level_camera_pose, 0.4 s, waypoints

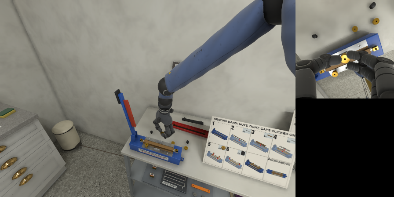R 93 620 558, 0 100 1, 66 0 -76, 11, tips 0 -19 159, 15 13 160, -15 16 161. Camera 764, 0 54 84, 100 0 0
R523655389500600501566500424011t500500500i500500500m500500500

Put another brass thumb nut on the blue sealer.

R518655389500600501600500498000t500507496i500495498m500492496
